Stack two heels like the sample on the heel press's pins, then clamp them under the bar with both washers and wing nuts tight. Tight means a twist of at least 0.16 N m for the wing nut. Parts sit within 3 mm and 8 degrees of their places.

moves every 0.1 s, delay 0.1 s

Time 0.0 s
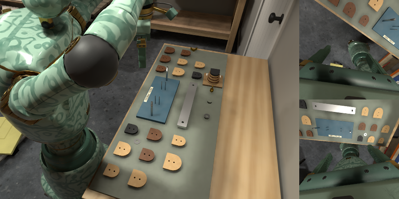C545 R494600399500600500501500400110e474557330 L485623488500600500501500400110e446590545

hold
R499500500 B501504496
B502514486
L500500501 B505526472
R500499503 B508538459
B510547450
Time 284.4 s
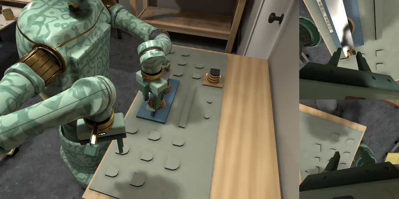C545 R471635333500600500402500480059e403597313 L502650395500600500574500433046e510621462

L500499501500446501500e507481506
L500499501500447501500
L500499501500447500500
L499499501500447500500
L499499500500447501500
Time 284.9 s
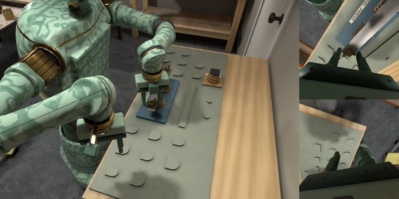C545 R471636333500600500402500480059e403597313 L501650396500600500596500526046e514610465

L500500500500446501500e502486503
L500500501500446500500e501488503
L500500501500447500500
L500499500500447500500
L499499500500446500500
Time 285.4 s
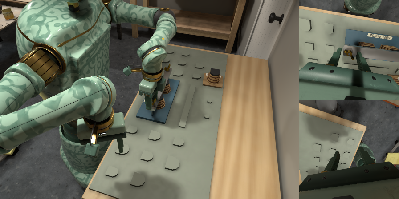C545 R471636333500600500402500480059e403597313 L501650395500600499530501595046e514601466

L499499500500446500500
L500499501500447500500
L500499501500447501500
L500499501500447501500
L500499500500447500500
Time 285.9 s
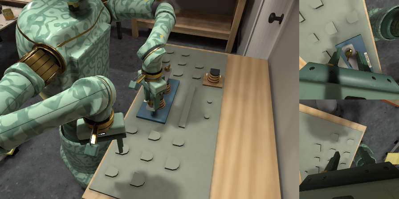C545 R471636333500600500402500480059e403597313 L501650395500600499436500577046e513590467

L500499500500446500500
L499499500500446501500
L499499501500447501500
L500499501500447500500
L500499501500447500500e495491498
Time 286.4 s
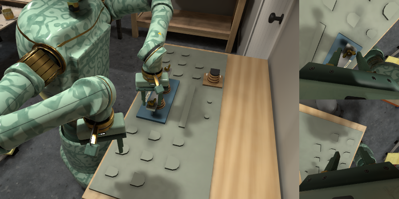C545 R471636333500600500402500480059e403597313 L501650395500600500401500488046e509580466

L499499500500447500500e499498500
L499500500500446501500e500500500
L499500500500446500500e500500501
L499500501500447500500e500500500
L500499501500447500500e500499501
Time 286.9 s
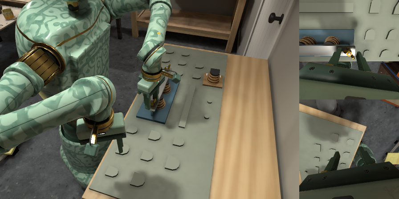C545 R471636333500600500402500480059e403596314 L501650395500600500456500410046e507577465

L500499501500446500500e500499501
L500499500500447500500e496494499
L500499500499456500500
L500499500499468500500
L500499500500483500500
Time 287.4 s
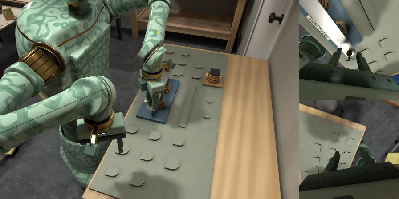C545 R471636333500600500402500480059e403596314 L502650395500600499543499410046e505574465

L500499500500494500500
hold
L500500501500500500462
hold
hold
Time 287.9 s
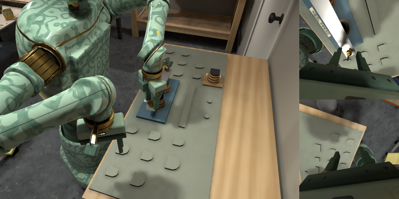C545 R471636333500600500402500480059e403596314 L502650395500600500552500415029e504573464

L499499500
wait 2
L499499500500512500500
L499499500500525500500
L499500500500539500500
L499500500500550500500
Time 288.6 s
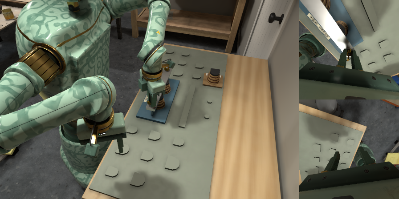C545 R471636333500600500402500480059e403596314 L502650395500600500537500407015e506575465

L499500500500555500500
L498500500500556500500
L498500500500556500500
L498500500500556500500
L498500500500556500500
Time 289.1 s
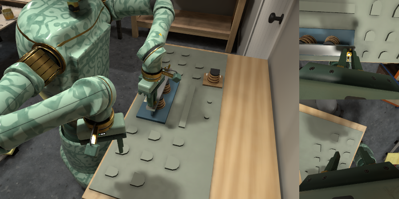C545 R471636333500600500402500480059e403596314 L502650394501600500443500418015e511586466

L498500500500556500500
L499500501500556500500
L499500501500556500500
L499500501500555500500
L499500500500555500500
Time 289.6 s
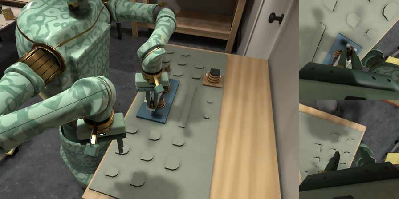C545 R471636333500600500402500480059e403596313 L501650394500600499400500508015e514597467

L500500500500556500500
L500500500500556499500
L500500501500556499500e499523497
L500500501499556499500
L500500500499556500500
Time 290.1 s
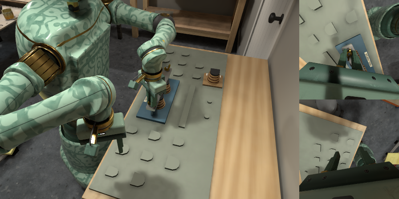C545 R471636333500600500402500480059e403597313 L501650395500600500456500590015e514608465

L499500500500555500500
L499500500500555499500
L499500501500556499500e498508499
L499500501500556500500e500501500
L499500501500554500500e501498501
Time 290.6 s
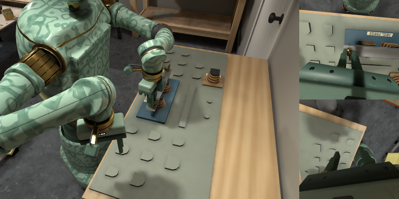C545 R471636333500600500402500480059e403597313 L501650395500600499555500584014e512616464

L499500501500544500500e501498501
L499500501500532500500
L499500501500517500500
L499500501500506500500
hold
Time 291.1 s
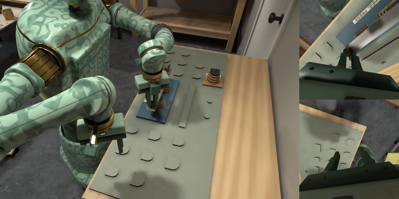C545 R471636333500600500402500480059e403597313 L502650395500600499596500529014e512616464

hold
L499500501500499500533
hold
hold
L499499500500500500500
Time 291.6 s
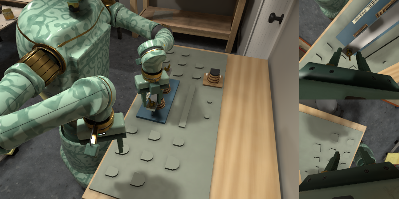C545 R471636333500600500402500480059e403597313 L501650396500600499596500528047e512617464

L499499500500494500500
L499499500500484500500
L500500501500471500500
L500500501500458500500
L500499501500450500500
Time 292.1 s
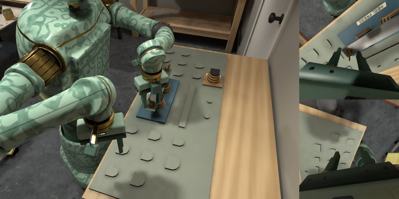C545 R471636333500600500402500480059e403597313 L501650396500600499587500549047e513614464

L500499500500448501500
L500499500500448501500e502484503
L500499500500448500500
L500499501500448500500
L500498501500448500500
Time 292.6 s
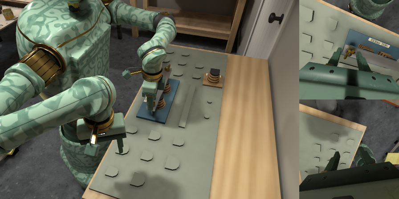C545 R471636333500600500402500480059e403597313 L501650395500600499510501599047e514604466

L499499501500449501500
L499499500500449501500
L500499500500448500500
L499500500500448500500
L499500501500448500500
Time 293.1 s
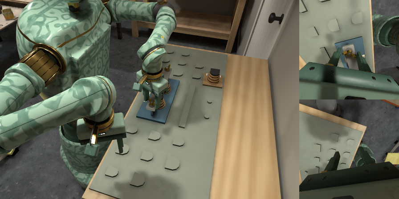C545 R471636333500600500402500480059e403597313 L501650395500600499424500565047e513593467

L500499501500448501500
L500498501500448501500
L500499500500448500500
L500499500500454500500
L500499500500464500500
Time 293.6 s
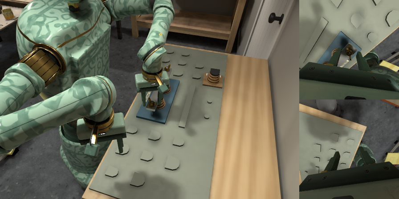C545 R471636333500600500402500480059e403597313 L501650395500600500404500474047e510582466

L500499500500477500500
hold
hold
hold
L499500501499500500461
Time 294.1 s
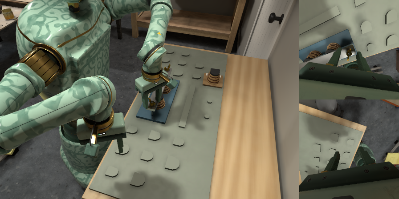C545 R471636333500600500402500480059e403597313 L502650394500600500419500441047e508578465

hold
L500499500500500500500
hold
hold
hold
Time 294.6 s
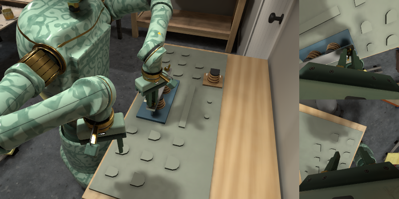C545 R471636333500600500402500480059e403597313 L501650394500600500419500441015e508579466

L500499500500511500500
L500499501500523500500
L500499501500537500500
L499500501500547500500
L499500501500551500500
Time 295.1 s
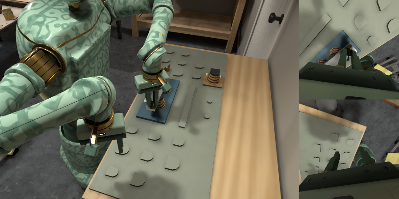C545 R471636333500600500402500480059e403597313 L501650394500600500402500478015e510582466

L499500501500552500500
L499500501500552500500
L499500500499552500500
L499500500499552500500
L499499500500552499500
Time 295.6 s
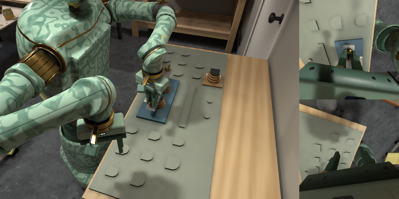C545 R471636333500600500402500480059e403597313 L501650395500600499426500568015e514593467

L499499501500552499500
L499499501499552500500
L499499501499552500500
L499499501500552500500
L499500501500552499500
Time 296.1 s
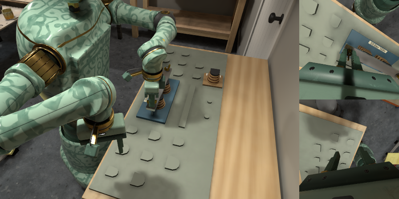C545 R471636333500600500402500480059e403597313 L501650395500600499514501599015e515604466

L499500501499552500500
L499500501500552500500
L499500501500551500500
L499500500500542500500
L500500500500530500500
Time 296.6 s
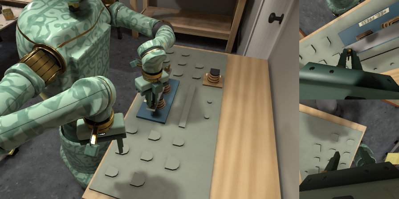C545 R471636333500600500402500480059e403597313 L501650396500600499588500547015e513613465

L500500500500516500500
hold
hold
L500500501500500500532
hold
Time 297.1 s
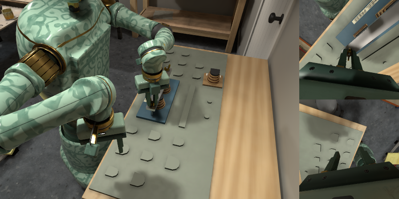C545 R471636333500600500402500480059e403597313 L501650396500600500596501528015e512616464

hold
L499499500
L499499500499498500500
L499499500500488500500
L500500501500476500500
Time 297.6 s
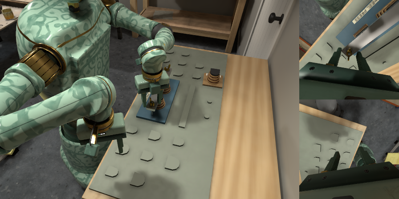C545 R471636333500600500402500480059e403597313 L501650396500600499595501531047e513616464

L500499501500463500500e502489503
L500499500500452500500e503486503
L499499500500447500500e503482503
L499500500500446501500
L500498500500447501500
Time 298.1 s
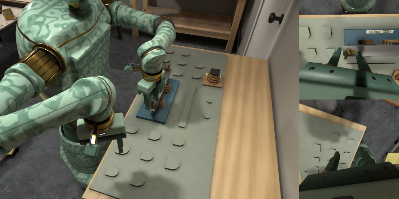C545 R471636333500600500402500480059e403597313 L501651395500600499545501589047e514609465

L500499501500446500500
L500499500500446500500
L500499500500446500500
L499499500500447501500
L499499500500447501500
